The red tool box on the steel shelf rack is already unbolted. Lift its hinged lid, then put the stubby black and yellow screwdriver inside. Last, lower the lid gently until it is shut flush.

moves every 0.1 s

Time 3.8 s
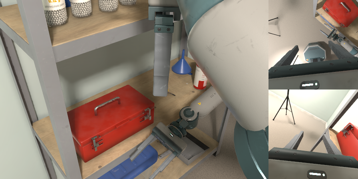C536 R499681383427530439432471567082e617630467 L510564352500600500510500599128e533534279

R474483501493525507500
R479482503494525507500
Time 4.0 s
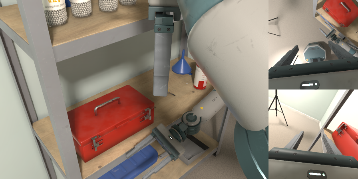C536 R495678383418525448443471577082e617633464 L510564352500600500510500599128e533534279

R483481507494525506500e506524480
R486480510494524506500e505522480
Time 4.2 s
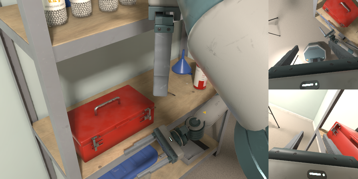C536 R492675384411520459455472585082e617636461 L510564352500600500510500599128e533533279

R490481512494524505500e506523479
R493481514495525505500
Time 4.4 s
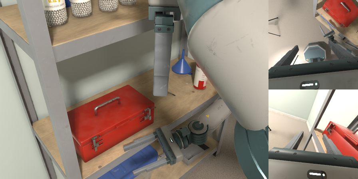C536 R490673386406517471467474591082e618640458 L510564352500600500510500599128e533533279

R496482515496525504500
R498482516496525504500
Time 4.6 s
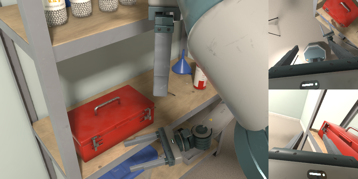C536 R490670388403515481478476594082e619643455 L510564352500600500510500599128e533533279

R499482517496525504500
R499482516496525504500
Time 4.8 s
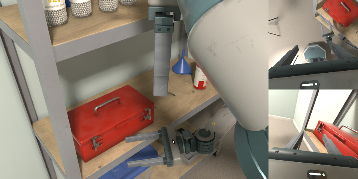C536 R489667392401512498495478597082e619647451 L510564352500600500510500599128e533533279

R501482516496525504500
R501482516496525504500
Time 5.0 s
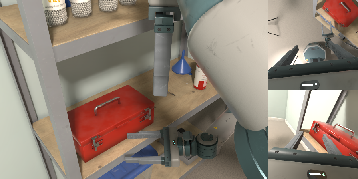C536 R489664395401510511509480598082e619651445 L510564352500600500510500599128e533533279

R503483517496526504500
R503484517496526505500
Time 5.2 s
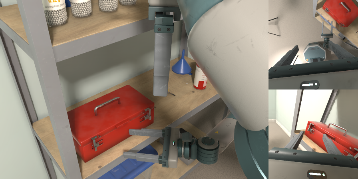C536 R490662398403508525523483596082e618655439 L510564352500600500510500599128e533533279

R504485517496525505500
R505486517496525505500
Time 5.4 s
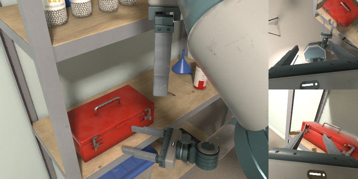C536 R490660401408506538537486592082e617658432 L510564352500600500510500599128e533533279

R505487517496525505500
R505489516497525506500
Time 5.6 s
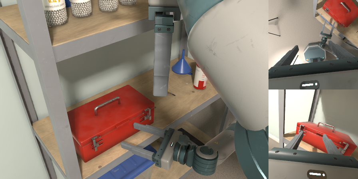C536 R491658404414505550550489586082e615661425 L510564352500600500510500599128e533533279

R505490516497525507500
R505491514497523507500
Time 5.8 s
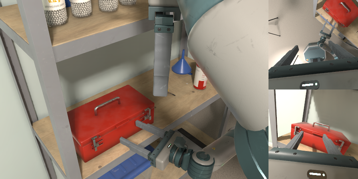C536 R492656406421503562561493579082e612663418 L510564352500600500510500599128e533533279

R504492512497522507500
R503494510498519506500
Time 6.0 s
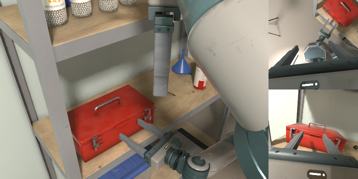C536 R492655408429501571571497571082e609664411 L510564352500600500510500599128e533533279

R501496508498515505500
R501498505499510503500
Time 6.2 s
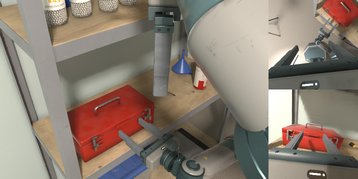C536 R492655410436500576576499564082e606664406 L510564352500600500510500599128e533533279

hold
hold
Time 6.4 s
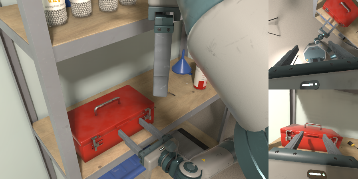C536 R492655410438500578578500562082e605664404 L510564352500600500510500599128e533533279

R500498500500501500500
hold
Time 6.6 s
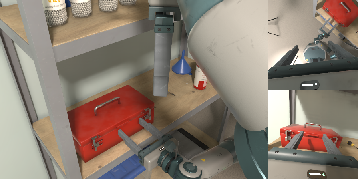C536 R492655410438500578578500562082e605664404 L510564352500600500510500599128e533533279

hold
R493502508
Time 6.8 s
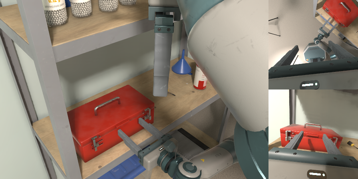C536 R492655410438500579579500562082e604664404 L510564352500600500510500599128e533533279

R486505517
R482505522
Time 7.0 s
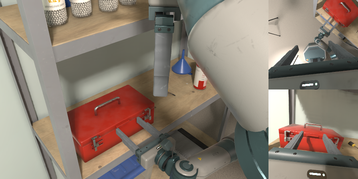C536 R489656413438500579579500562082e603663404 L510564352500600500510500599128e533533279

R483504520
R489501513
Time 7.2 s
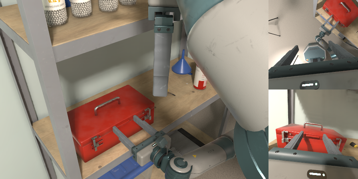C536 R487657417438500579579500562082e602662406 L510564352500600500510500599128e533533279

hold
hold
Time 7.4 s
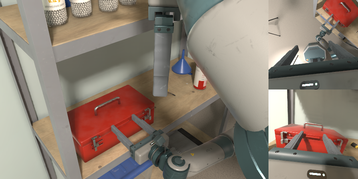C536 R486657418438500579579500562082e601661407 L510564352500600500510500599128e533533279

R501499500500500500496
R501499500
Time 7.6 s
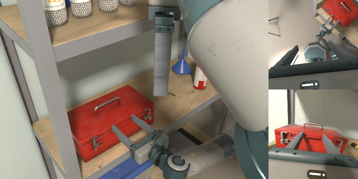C536 R486657418438500579579500562078e601661407 L510564352500600500510500599128e533533279

R501499500500500500496
hold
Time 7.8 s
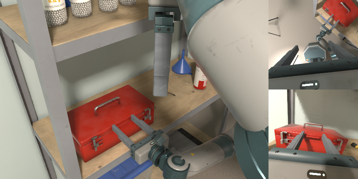C536 R486657418438500579579500562075e601661407 L510564352500600500510500599128e533533279

R501499500500500500496
hold
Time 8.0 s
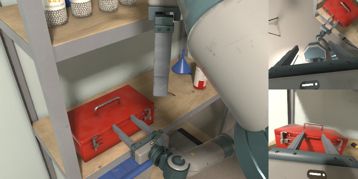C536 R486657418438500579579500562071e601661407 L510564352500600500510500599128e533533279

R501499499500500500496
hold
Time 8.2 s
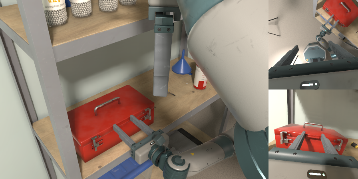C536 R486657418438500579579500562067e601661407 L510564352500600500510500599128e533533279

R501498499500500500496
hold
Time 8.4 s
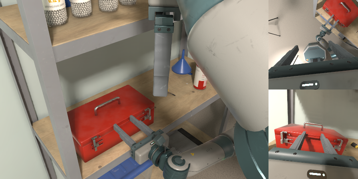C536 R486657418438500579579500562063e601661407 L510564352500600500510500599128e533533279

R501499500500500500496
R500499500
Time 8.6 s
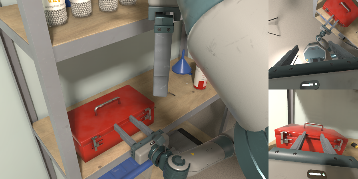C536 R486657418438500579579500562060e601661407 L510564352500600500510500599128e533533279

R501499500500500500496
hold
R501498500
R500492501
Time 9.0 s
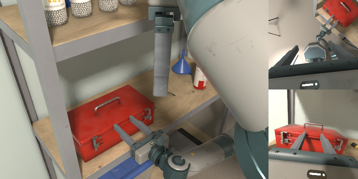C536 R486657418438500579579500562060e601661407 L510564352500600500510500599128e533533279

R499485502
R498474503499500500500
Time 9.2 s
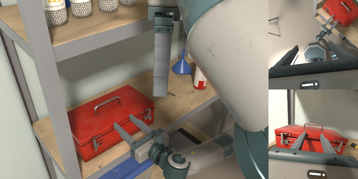C536 R486656418438501578578500562060e601661407 L510564352500600500510500599128e533533279

R496467505499500500500
R494462508499500499500
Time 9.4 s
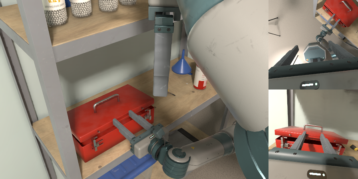C536 R485650418438502578578500562060e600661408 L510564352500600500510500599128e533533279

R492459510499500499500e484489510
R490459513499500499500
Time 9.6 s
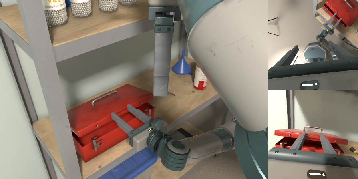C536 R484643420438503578578500562060e598659409 L510564352500600500510500599128e533533279

R489460515499500499500
R487461517499500499500
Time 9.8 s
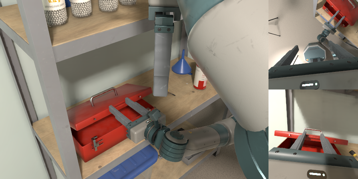C536 R482637422438505578578500562060e595657411 L510564352500600500510500599128e533533279

R486462519499500499500
R484464520499500499500
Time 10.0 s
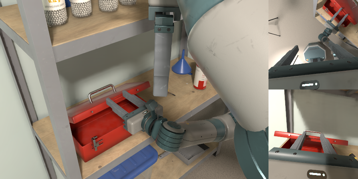C536 R479632426438506578578500562060e592655412 L510564352500600500510500599128e533533279

R483467522499500499500
R482469523499501499500
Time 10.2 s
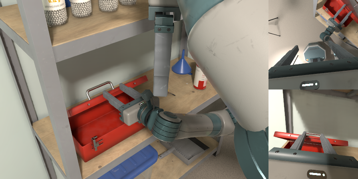C536 R476626429438507578578500562060e589652414 L510564352500600500510500599128e533533279

R481472525499500499500
R479475526499500499500
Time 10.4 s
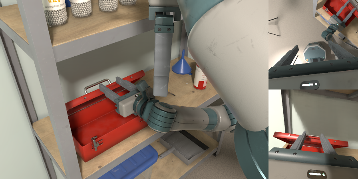C536 R473622433438508578578500562060e586650415 L510564352500600500510500599128e533533279

R478477528499500499500
R477480529499500499500
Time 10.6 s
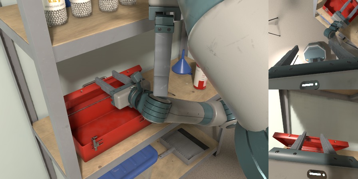C536 R469618438438509578578500562060e583647417 L510564352500600500510500599128e533533279

R477483530498500499500
R476486530498500498500
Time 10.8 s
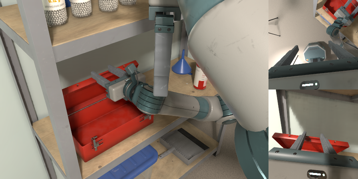C536 R466615443438511578578500562060e580643419 L510564352500600500510500599128e533533279

R476489531498500498500
R475492532
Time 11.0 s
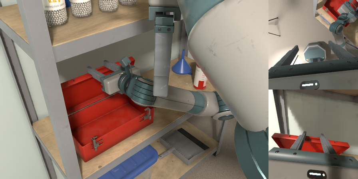C536 R461614448438512578578500562060e577640421 L510564352500600500510500599128e533533279

R475495532498500499500
R475498532498500498500
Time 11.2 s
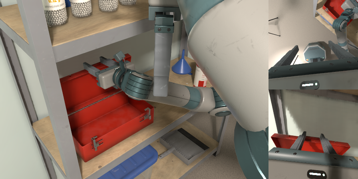C536 R457613453438513578578500562060e575637423 L510564352500600500510500599128e533533279

R475501531
R477504530498500498500
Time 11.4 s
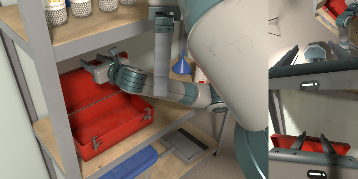C536 R453613459438514578578500562060e572634424 L510564352500600500510500599128e533533279

R479506528
R483507523
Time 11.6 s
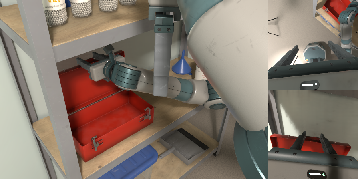C536 R449613463438515577578500562060e571631425 L510564352500600500510500599128e533533279

R486507518499500499500
R491506513
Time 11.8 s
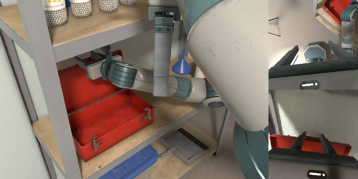C536 R447614467438516577578500562060e569629426 L510564352500600500510500599128e533533279

R494505509
R497504504499500499500
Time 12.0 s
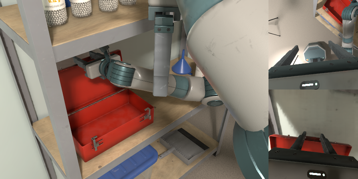C536 R446615468438516577578500562060e568628426 L510564352500600500510500599128e533533279

hold
hold
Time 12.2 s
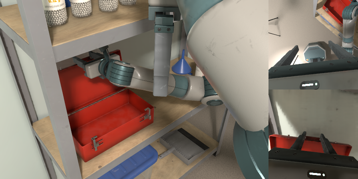C536 R445615469438517577578500562060e568627426 L510564352500600500510500599128e533533279

hold
R501498499500500500500
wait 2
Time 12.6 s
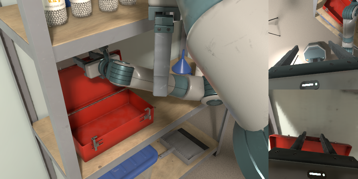C536 R445615469438517577578500562060e568627426 L510564352500600500510500599128e533533279

hold
R501498499
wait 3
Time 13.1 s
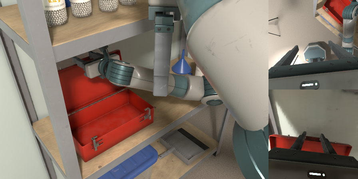C536 R445615469438517577578500562060e568627426 L510564352500600500510500599128e533533279

R502498499500500500522
hold
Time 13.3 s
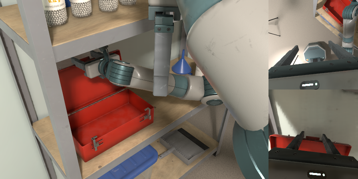C536 R445615469439517577578500562082e568627426 L510564352500600500510500599128e533533279

hold
hold
hold
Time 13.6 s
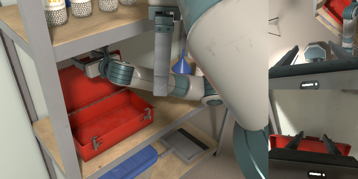C536 R445615469439517577578500562082e568627426 L510564352500600500510500599128e533533279

R505498493
R513497484
